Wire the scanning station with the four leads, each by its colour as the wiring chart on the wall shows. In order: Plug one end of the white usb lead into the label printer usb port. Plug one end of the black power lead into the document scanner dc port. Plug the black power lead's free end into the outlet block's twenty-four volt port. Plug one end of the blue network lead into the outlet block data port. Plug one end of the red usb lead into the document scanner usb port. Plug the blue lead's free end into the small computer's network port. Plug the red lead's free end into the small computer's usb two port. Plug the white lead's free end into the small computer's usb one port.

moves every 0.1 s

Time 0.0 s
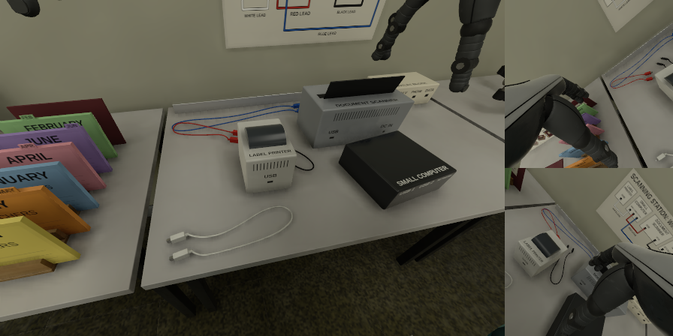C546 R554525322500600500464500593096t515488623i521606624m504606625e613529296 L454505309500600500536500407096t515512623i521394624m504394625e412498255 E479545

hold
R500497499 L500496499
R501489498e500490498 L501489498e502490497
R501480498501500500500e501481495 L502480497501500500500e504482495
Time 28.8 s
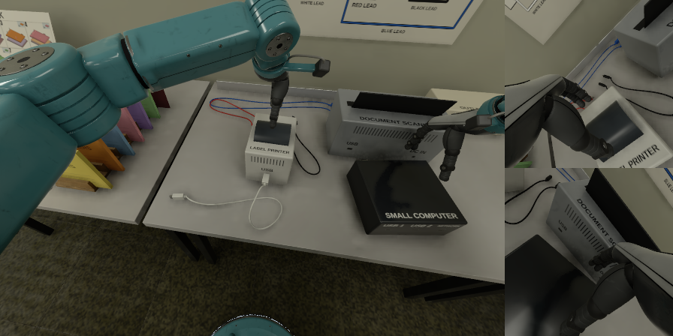C552 R601591327500597477501523597096t515487623i521606624m504606625e633543248 L514578353499599490482490402080t515501625i521406626m504406626e444535302 E500552

hold
hold
L500511500
L500521500
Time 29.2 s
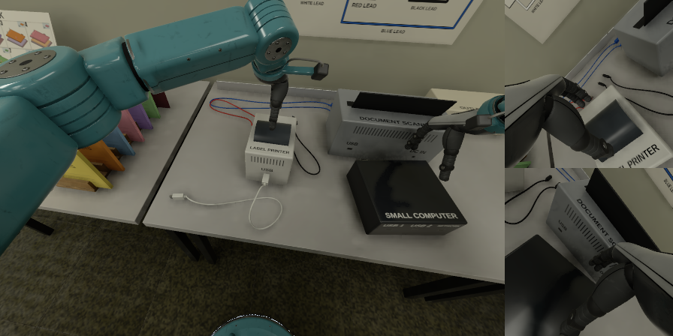C552 R601591327500597477501523597096t515488623i521606624m504606625e633543248 L514580353499599490482490402080t515501625i521406626m504406626e444536302 E500552

L500525500500501501500
L500522499
L500518499
L500514500
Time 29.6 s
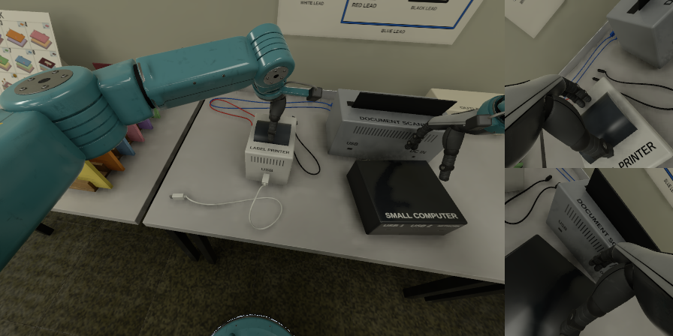C552 R601591327500597477501523597096t515488623i521606624m504606625e633543248 L514589353498599490481490402080t515501625i521406626m504407625e444541302 E500552

hold
L500505500i500500499m500498500
hold
Li500499499m501497500
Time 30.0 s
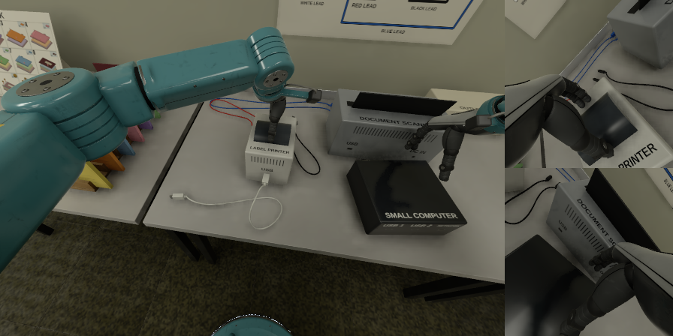C552 R601591327500597477501523597096t515488623i521606624m504606625e633543249 L514589353498600491481491402079t515501625i521406625m504408625e444542302 E500552

L499504499
L498505496m501496501
L495505494
L493505491e489499500
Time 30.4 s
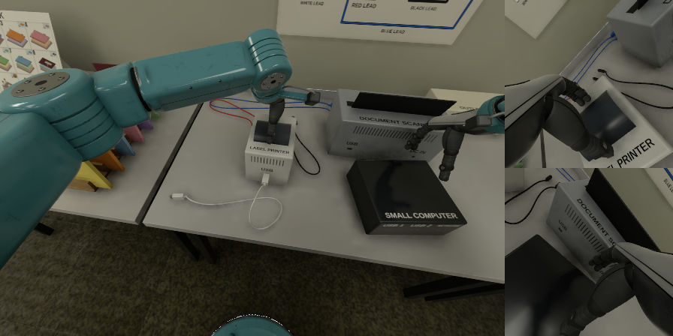C552 R601591327500597477500523597096t515488623i521606624m504606625e633543249 L513589352498600492481492402082t515501625i521405625m505402625e442542302 E500552

L490505488
L488505487
L487505486i500501501m498508502
L487505485i499506502m498509502
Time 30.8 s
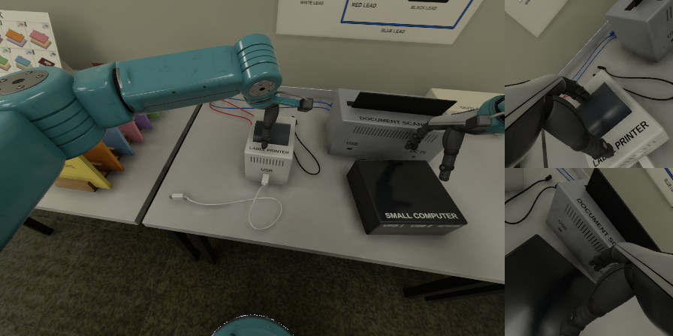C552 R601592327499597477500523597096t515488623i521606624m504606625e633543248 L509589347499600493480492402090t515501625i523396623m506396625e436541302 E500552

R500499500 L487505485i498510502m497512501
L490505485497499501500i498514503m498515501
L492505487i498516503m498517501
Li499517503m500517500
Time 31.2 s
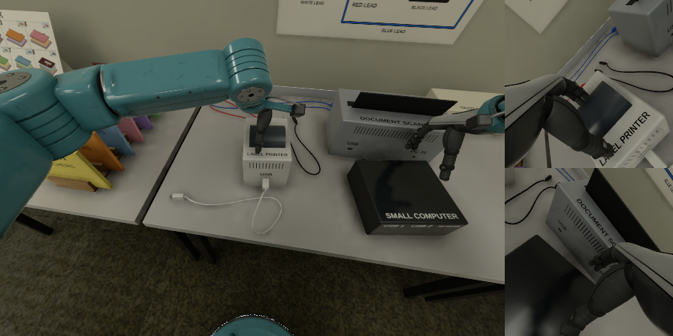C552 R602591327500597477500523597096t515488623i521606624m504606625e633543248 L505589344499600493482493402087t515501625i520398624m503400625e431541301 E500552

Li500518503m500517500
Li501518502m501516499
Li501518502m501515500
Lm501513499
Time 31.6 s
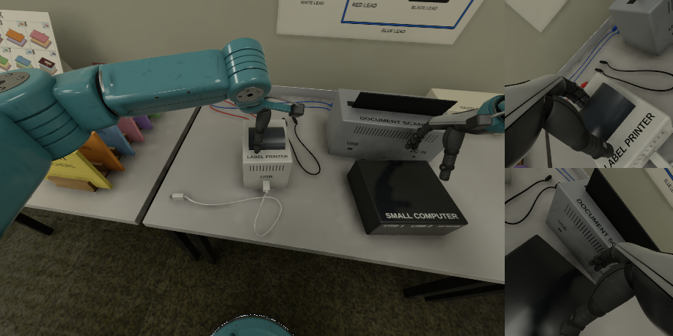C552 R602591327500597477501523597096t515488623i521606624m504606625e633543248 L505589344498600493482492402080t515501625i520404625m503407625e431541301 E500552

Li501516501m502512499
Li501515501m502510499
Li501515501
Lm501507500
Li501513501m501505500
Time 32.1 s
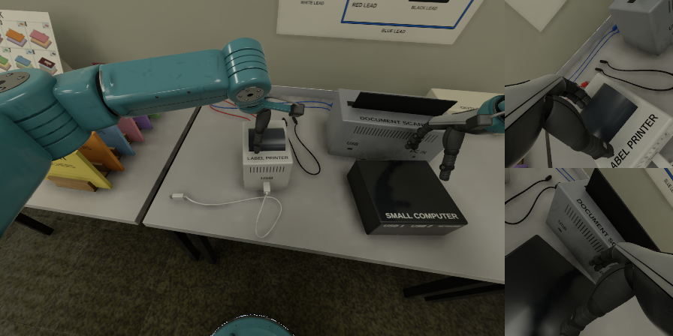C552 R602591327500597477501523597096t515488623i521606624m504606625e633543248 L505589344498600492483492402077t515501625i521407625m504410625e431541301 E500552

L501505492
L500505490i501512501m501504500
L498506488m501503500
L496505487m501502500
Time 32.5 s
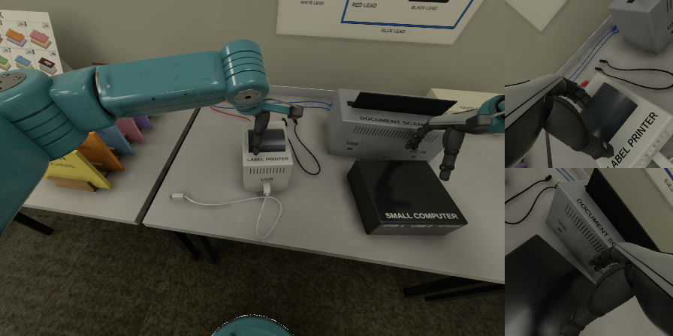C552 R602591327500597477500523597096t515488623i521606624m504606625e633543248 L504589343499600493482492402078t515501625i521406625m505409625e430542301 E500552

L495505486m500502501
L495506487m500502501
L496506488
Lm500503500
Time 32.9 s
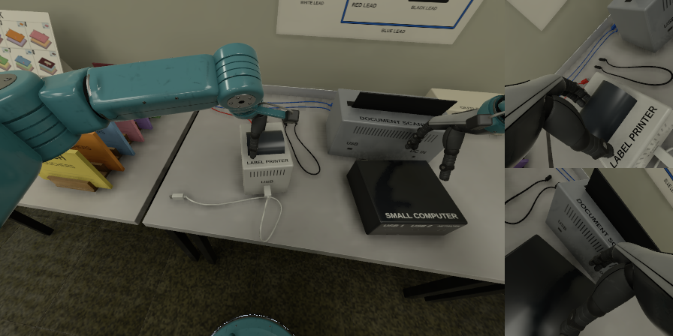C552 R602591327500597477500523597096t515488623i521606624m504606625e633543248 L502589340499600493482493402081t515501625i522404625m505407626e427542300 E500552

hold
Li499517501
Lm499502500
L499506494
L497506491m499501500
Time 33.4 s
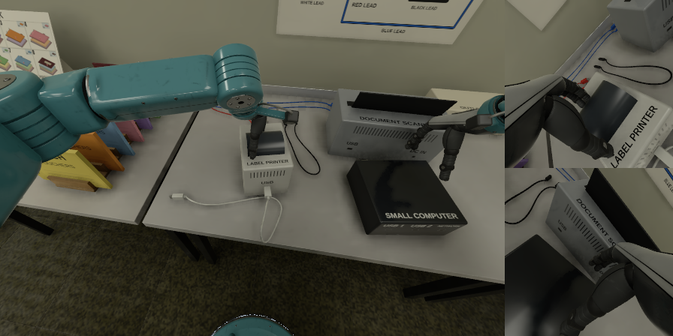C552 R602591327500597477501523597096t515488623i521606624m504606625e633543248 L502589339499600493482493402080t515501625i521404625m504407625e427542300 E500552

L495506489i500517501
L494506488i500518502
L495506489m500501500
Li499520502
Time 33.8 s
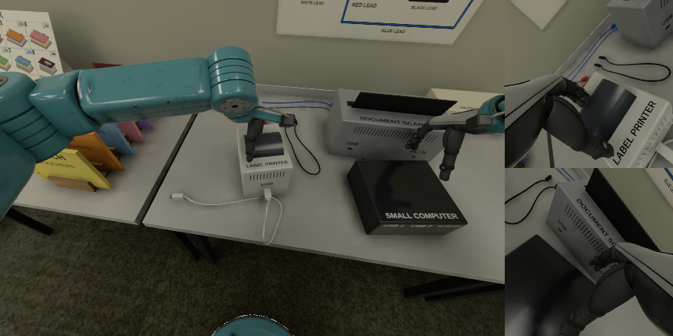C552 R602591327500597477500523597096t515488623i521606624m504606625e633543248 L501589337499600493482493402082t515501625i522402625m504406625e425542300 E500552

hold
Li499523501
hold
R500503500 Li499524501
R500511500 Li499524501
R501518500 Li499524501
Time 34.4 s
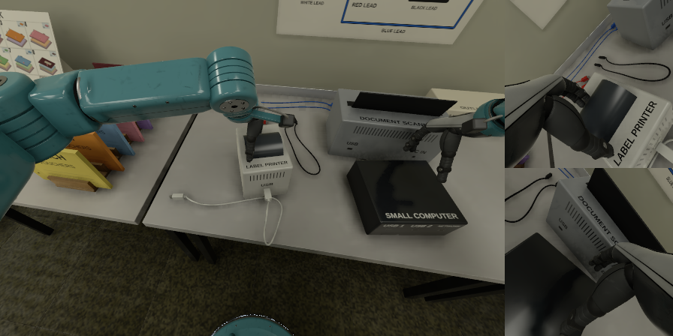C552 R602594327500597477500523597096t515488623i521606624m504606625e633543248 L501589337499600493482493402081t515501625i521403625m504407625e425542300 E500552

R501521500
R500519499 Li500524501
R500515499 Li500525501m500500501
R500510498
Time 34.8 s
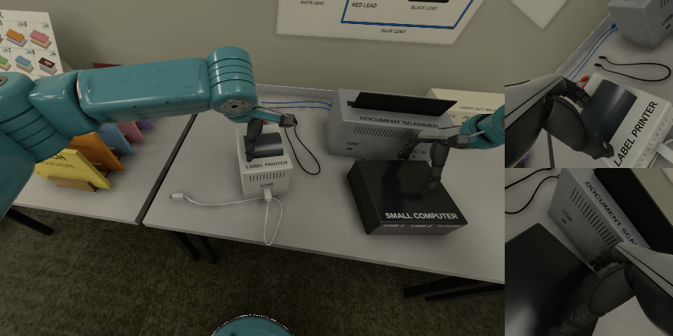C552 R602602327500597477501523597096t515488623i521606624m504606625e633545248 L501589337499600493482493402081t515501625i521404625m504407626e425542300 E500552

R499505495
R498501491 L499507493i499525500m500500499
R498500488 Lm500499499
R498500486 Li499525500
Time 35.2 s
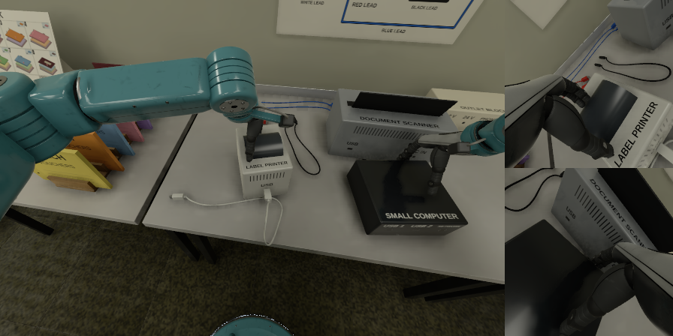C552 R601603324500598478501522598096t515488623i521609623m504609625e633544245 L501589337499600493482493402080t515501625i521405625m504406625e424542300 E500552

R498500484i500496501 Li500525500
R497500481i500492503m500494501
R496500480i500488505m501490502
R496500481i501486506m501488502
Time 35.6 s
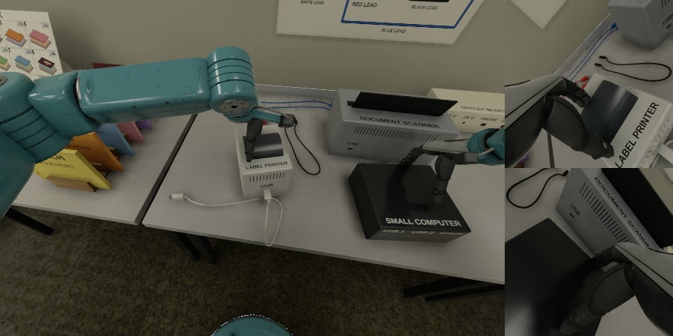C553 R601602318500598478501522598096t515488623i520614620m503613624e634542241 L500589337499600493482493402080t515501625i521406625m504406625e424542300 E500552

R496500484499499500500i501485506m501487502
R497501486i501484506m502487502
Ri501483506m502487502
Ri502483506
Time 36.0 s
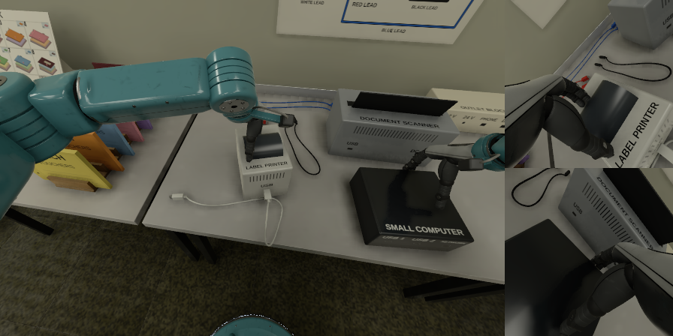C553 R601602316500598479501521598096t515488623i520609623m504607625e635541238 L500589337499600493482493402080t515501625i521406625m504406625e424542300 E500552

Rm502489501
Ri502485504
Rm501492501
Rm501494501
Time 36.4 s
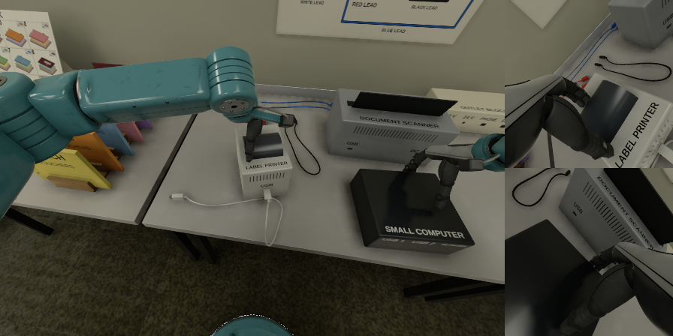C553 R601602316500598478501522598096t515488623i521603625m505603626e635541238 L500589337499600493482493402080t515501625i521406625m504406625e424542300 E500552

R497501495
Ri501491503m501497501
Li500523500
Ri500491502m500498500
Ri500491502m500498500 Li500523501
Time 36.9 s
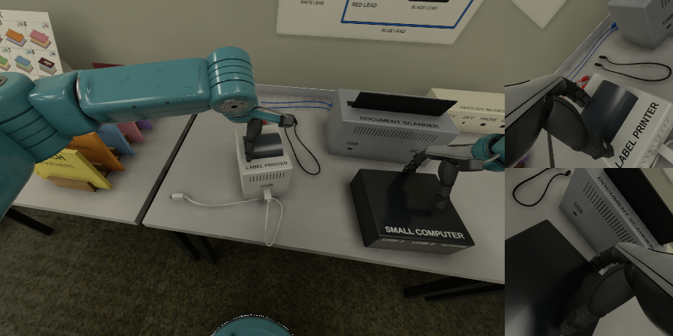C552 R601602316500598478501522598096t515488623i521604625m505603626e635541238 L500589337499600493482493402080t515501625i521406625m504406625e424542300 E500552

Ri500492502m500499500
hold
Ri501493502m501500500
hold
Ri501493502m501500500 Li500522500
hold
Ri501492502m500501500
Ri501491502
Ri501490502
Rm500501500
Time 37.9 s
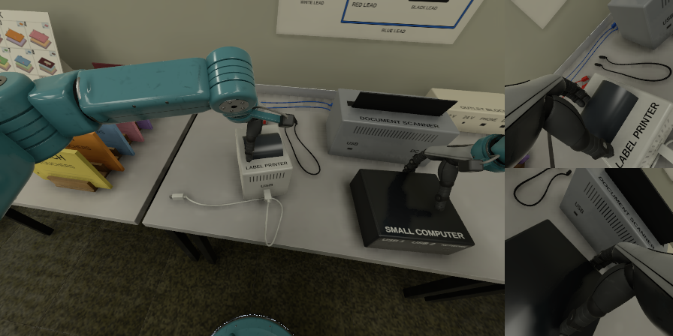C552 R601602315500598478501522598096t515488623i521604624m505606626e635541238 L500589337499600493482493402080t515501625i521407626m504406625e424542300 E500552

Ri501489503
R498501495i501487504 Li501521500
R498500492i501485504
R498500490i501485503
R497501490 Li500520500
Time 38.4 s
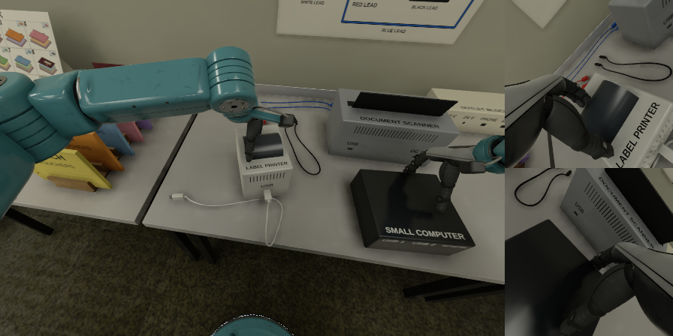C553 R601602314500598478501522598096t515488623i521606624m505607625e635540237 L500589337499600493482493402080t515501625i522407625m504406625e424542300 E500552

Rm499499500
R498501493
hold
hold
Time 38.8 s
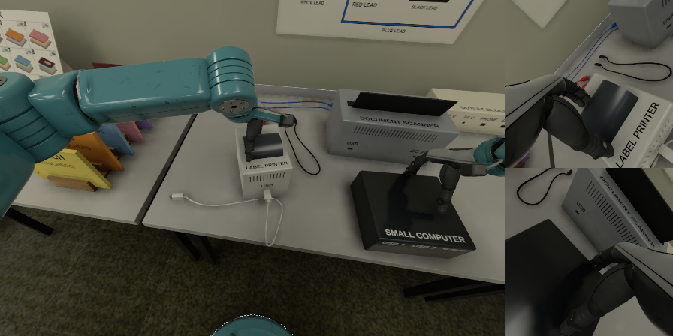C552 R600602313500598478501522598096t515488623i521605624m504606625e635540236 L500589337499600493482493402080t515501625i522406625m504406625e424542300 E500552

hold
R498490498 L499501493
R498478502499500500500 L498495494i500519501
R495466509501503501500 L495490496
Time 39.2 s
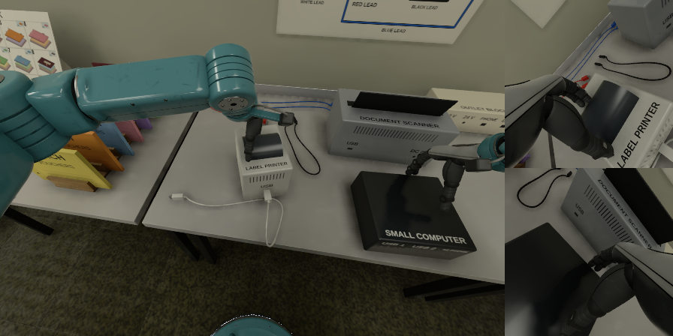C553 R600599314500597477501523597096t515488623i522599626m504606625e635540237 L500588337498600492482492402078t515501625i521409626m504406625e424541300 E500552

R493462515502507501500i501493502 L492486499e494489499
R490465522502513501500i500509499 L488484502499501500500i499510500
R488470525502517501500i499513498 L484483504500500500500i499502500
R487475526503518501500i499512497 L479482505502500500500i500487499
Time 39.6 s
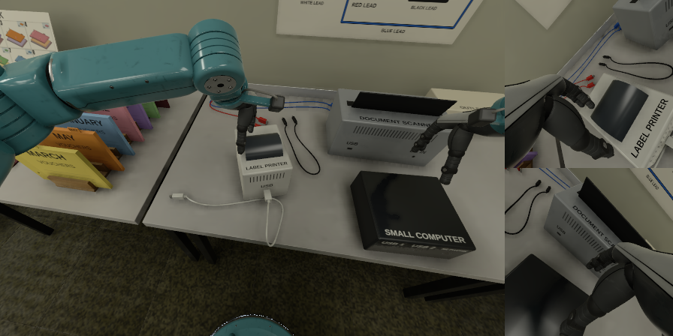C552 R596584322495598481518520596096t515488623i522599626m504606625e633542246 L495581338498600491482491402071t515501625i521424626m504406625e420537299 E500552

R487480525504518501500e489501532 L476481505504500499500i500483499
R487483524504519500500 L475482505505500499500
R487484523504519500500 L474483505506500499500i500492499
R487486522504519500500 L474484505506500499500
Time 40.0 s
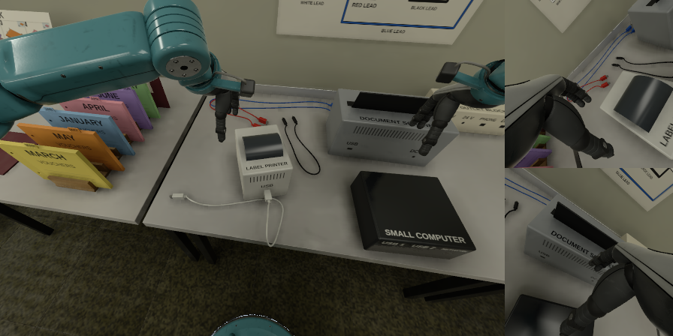C552 R590576333489599488544515589096t515488623i521605624m504606625e628542260 L485574340500600498482498402079t515501625i521407625m504406625e410535296 E500552

R488488521504518500500 L473485505507500499500i500499500
R488488521504518500500 L473486504507500499500
R488488522503519499500 L473486504507499499500e475495485
R487488522503519499500 L473486504507499499500
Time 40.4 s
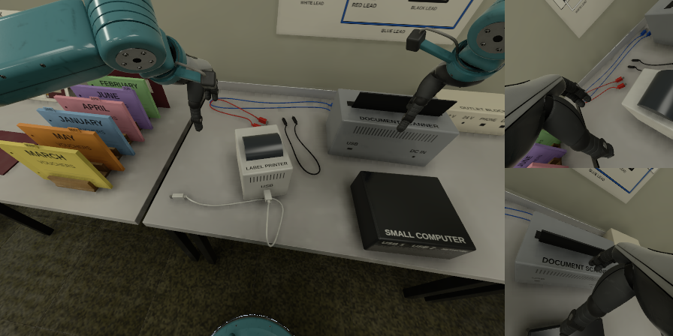C552 R585571342487599497566511574096t515488623i521605624m504606625e620542272 L473567342501600509482509402080t515501625i521406625m504406625e399534290 E500552

R486489522504518499500 L472487504507500499500
R486490522504518498500e476488526 L473488504506500498500
R485489523503519498500e474479525 L474488504506500499500
R485488525503519498500e471476524 L475489503505500499500
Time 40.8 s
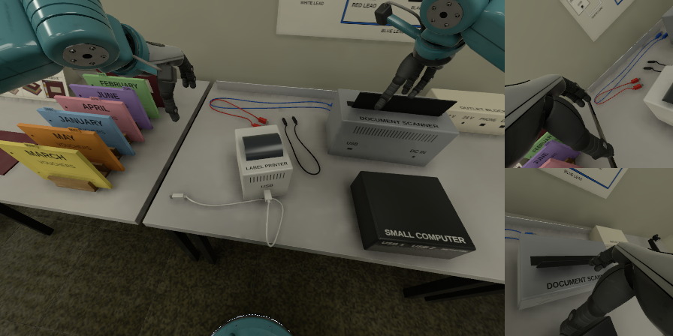C552 R579566352489599505584507553096t515488623i521605624m504606625e610537284 L462562344503598518483519403080t515501625i521406625m504406625e390533282 E500552

R484488527504518498500e467475524 L477490503504500499500
R483487529504518497500e461476524 L480492503503499499500
R483487530503517497500e456476522 L482492503503500500500
R484488528502514498500e455478518 L484493503503500500500
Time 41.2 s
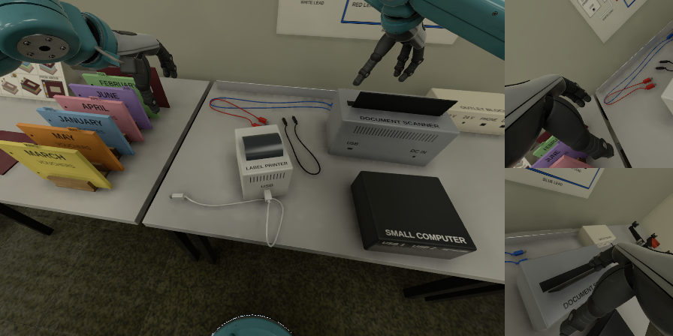C552 R573561363494599511595502532096t515488623i521605624m504606625e593527294 L454558345504597523483523404080t515501625i521406625m504406625e384533276 E500552

R486490524502511499500e459485513 L487494502
R492494514502506499500 L492497501
L497499501
hold
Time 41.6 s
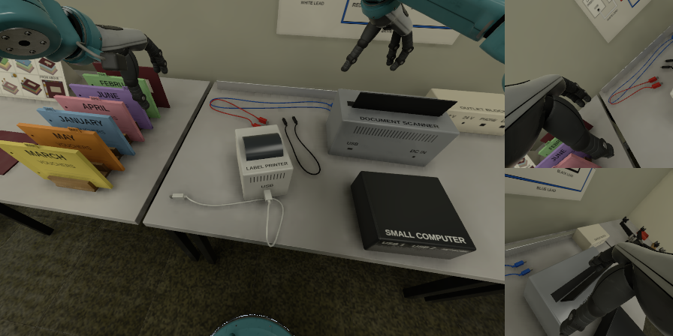C552 R569558371498599513598500519096t515488623i521605624m504606625e582523298 L449556346504597525483526405080t515501625i521406625m504406625e382533274 E500552

R500500500
hold
Ri499500500m500494500
Ri497500500m500473495
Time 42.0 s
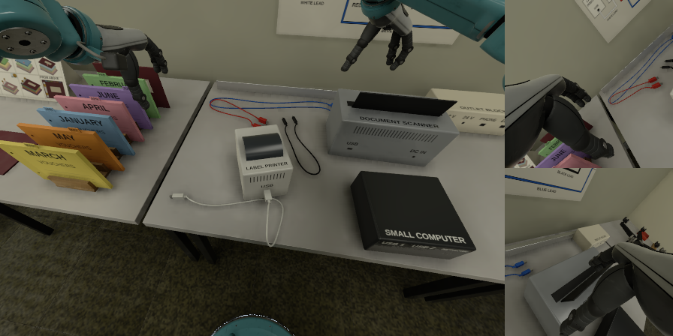C552 R569558371498599514598500519096t515488623i521605624m504605625e582523298 L449556346504597525483525405080t515501625i521406625m504406625e382533274 E500552

Ri495500500m501448476
Ri495500499m502446454
hold
hold
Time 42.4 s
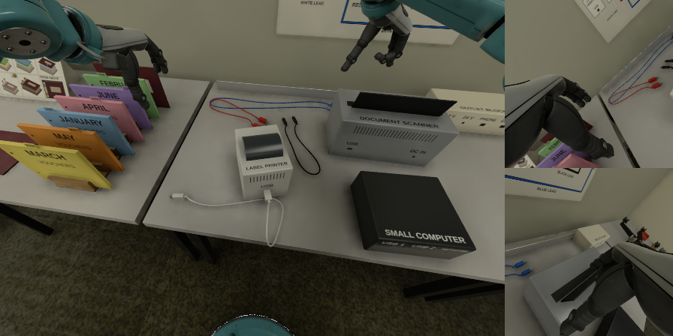C552 R569558371498599514598500519074t515488623i516603625m505549593e582523298 L449556346504597525483525405080t515501625i521406625m504406625e382533274 E500552

Rm501497492
Rm501499494
B501501500
B506507500
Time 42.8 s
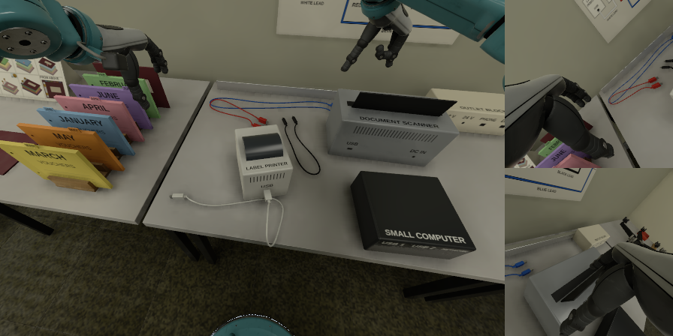C552 R569558371498599514598500519070t515488623i515601625m506543576e582523298 L449556346504597525483526405080t515501625i521406625m504406625e381533274 E500552

B515516500
B525527500
B534535501
B538540501
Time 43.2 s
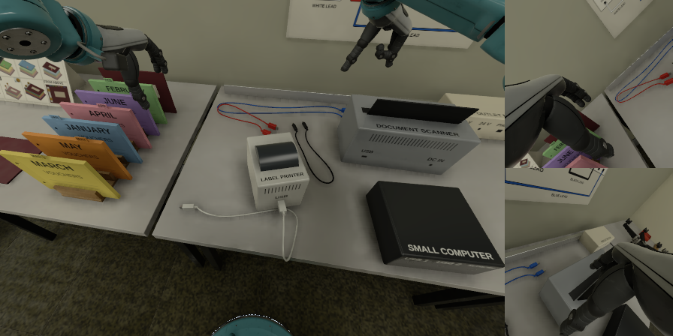C552 R569558371497599514598500519070t515488623i515601625m507543575e582523298 L449556346504597525483526405080t515501625i521406625m504406625e381533274 E500552

B539540500
B535537500
L501499500501500500500 B529530500
R501500499 L501499499 B519520500
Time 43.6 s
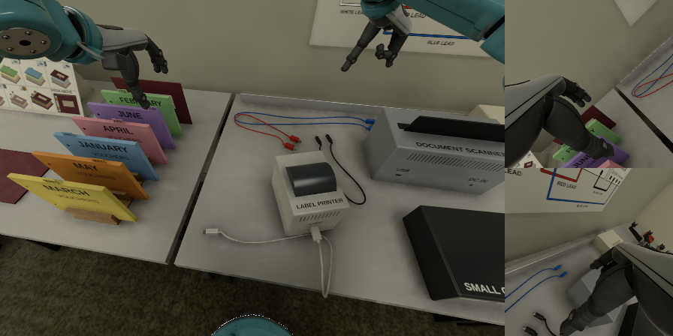C552 R569558371498599514598500519070t515488623i515601625m507543575e582523297 L449556346504597525483526405080t515501625i521406625m504406625e382533274 E500552

B509509500
L502499498500500500500
hold
hold
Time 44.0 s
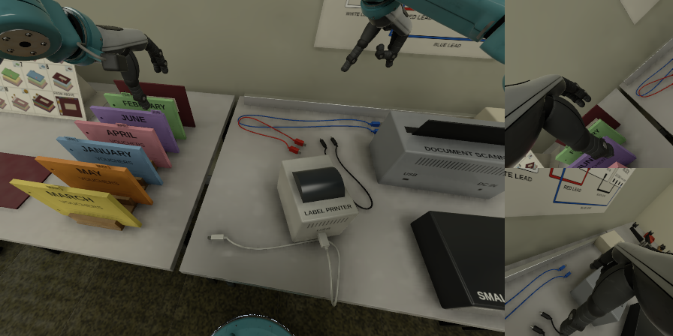C552 R569558371498599514598500519070t515488623i515601625m507543575e582523298 L449556346504597526483526405080t515501625i521406625m504406625e381533274 E500552

hold
hold
hold
R500509500t500502500i500499500
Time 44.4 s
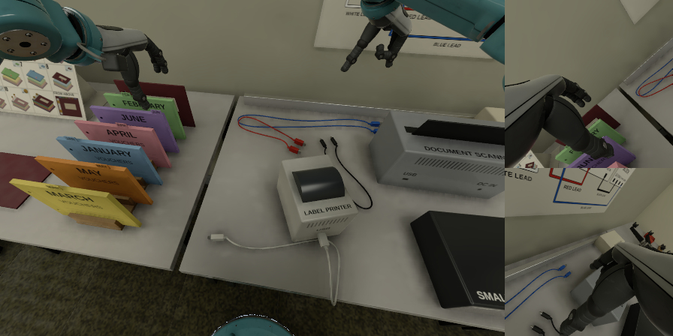C552 R569558371498599514598500519070t515488623i515601625m507543575e582523298 L449556346504597526483526405080t515501625i521406625m504406625e381533274 E500552

R500520500t500507501i500494500
R500530500t500512501i500490500
R500535500t500508501i500496500
R500541500t500513502i500495501m500500498
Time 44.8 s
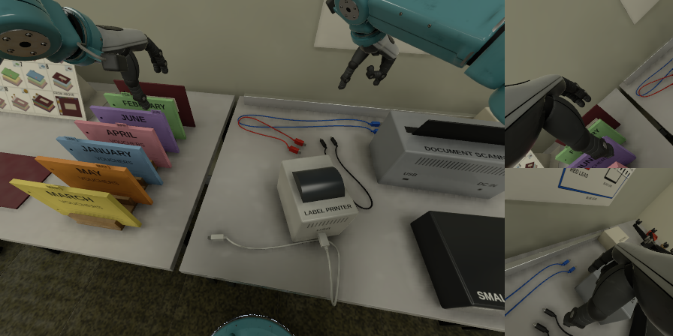C552 R569571371498599514598500519055t515498624i515593626m507543575e584529298 L449556346504597526483526405080t515501625i521406625m504406625e381533274 E500552

R500545500t500503500i500499500m499500500
R500548500t500504500i500497500e503521499
R500547500t500514500i500486500m500500498e501520500
R500545500t501529498i501472498m500500497e499521500
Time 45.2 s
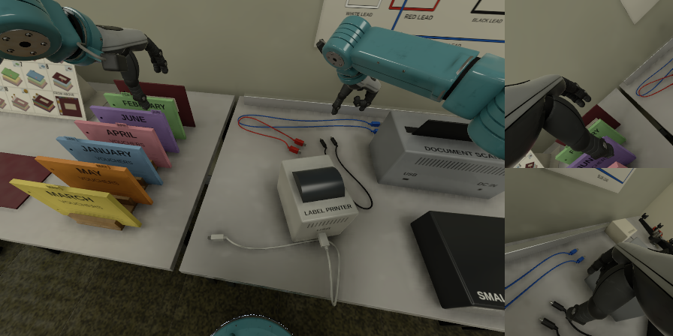C552 R568591371498599514598500519040t515509625i515584627m506543573e585538298 L449556346504597526483526405080t515501625i521406625m504406625e381533274 E500552

R500543500t500499499i500504499m501500500e497521500
R500537500t500489499i500512499m500500502
R500533499
R500528500
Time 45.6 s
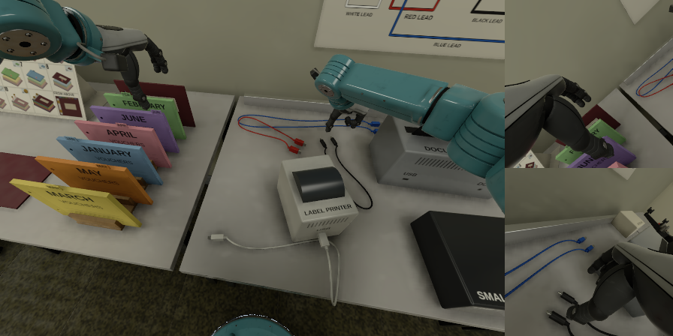C552 R569607371498599514598500519047t515505624i515590626m506543574e583547298 L449556346504597526483526405080t515501625i521406625m504406625e381533274 E500552

R500522500
R500512500
hold
hold
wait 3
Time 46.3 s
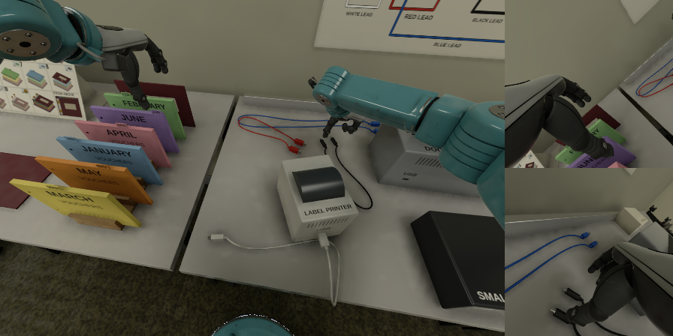C552 R569611371498599514598500519048t515503624i515590626m506543574e582550298 L449556346504597526483526405080t515501625i521406625m504406625e381533274 E500552

R501500499
hold
hold
hold
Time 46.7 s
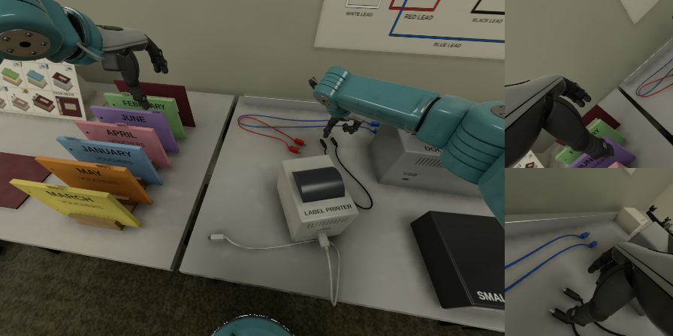C552 R569611371498599514598500519049t515503624i515590626m506543574e582550298 L449556346504597526483526405080t515501625i521406625m504406625e381533274 E500552

R507505502500499500500
R514510503
R516515502499499500500
R511516502500498500500
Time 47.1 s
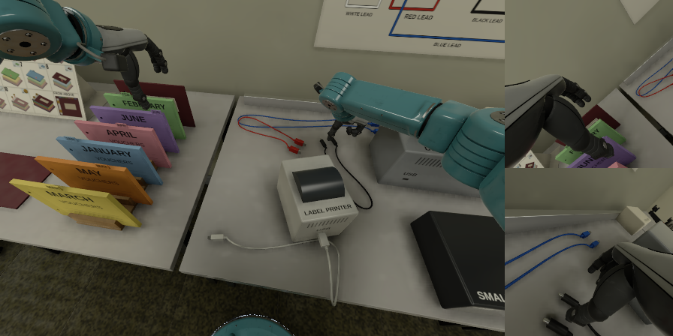C552 R574616372497599513598500521049t515503624i515590626m506543574e584552297 L449556346504597526483526405080t515501625i521406625m504406625e381533274 E500552

R507515502
R504512501
R505506501
R507502501
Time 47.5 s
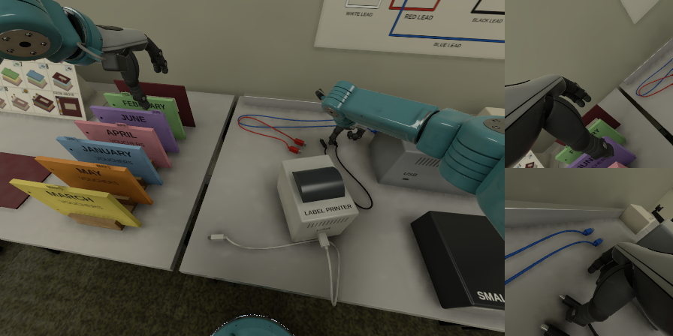C552 R576620372497599514598500522049t515503624i515590626m506543574e584554296 L449556346504597526483526405080t515501625i521406625m504406625e381533274 E500552

R509500502
R509500502
R509500502
R510500502
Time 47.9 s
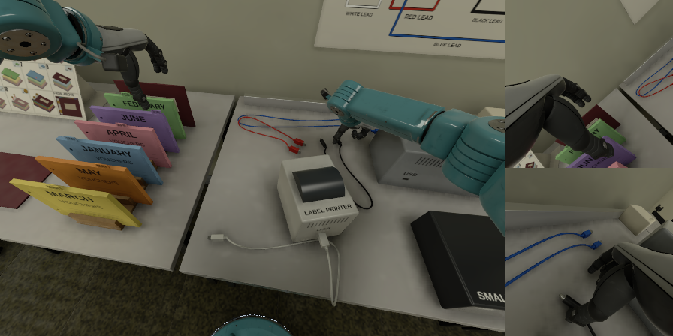C552 R580620373497599514598500522049t515503624i515590626m506543574e585554296 L449556346504597526483526405080t515501625i521406625m504406625e381533274 E500552

R510500502
R508499502
R503494501e502493501
R497488499
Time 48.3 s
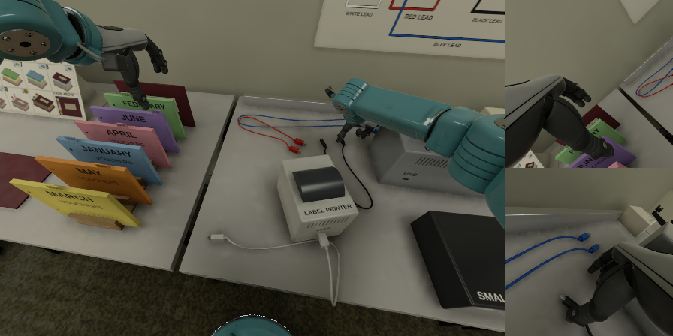C552 R582618374497599514598500522049t515503624i515590626m506543574e586553296 L449556346504597526483526405080t515501625i521406625m504406625e381533274 E500552

R489485497
R484486496
R482489495
R483492496
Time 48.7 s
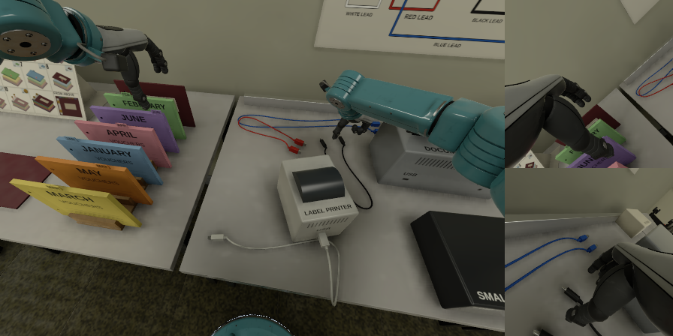C552 R576613372497599514598500522049t515503624i515590626m506543574e587551296 L449556346504597526483526405080t515501625i521406625m504406625e381533274 E500552

R490496498
hold
R499500500
hold
R500500500
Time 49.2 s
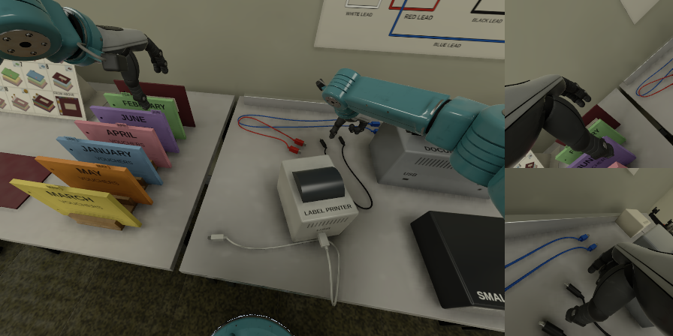C552 R574612372497599514598500522049t515503624i515590626m506543574e586550297 L449556346504597526483526405080t515501625i521406625m504406625e381533274 E500552

hold
R501502500t500503497i500495492
R501504500500501500500t500508491i500489484
R501507500500502500500t500512483i500489483
R501511500500503500500i501491489
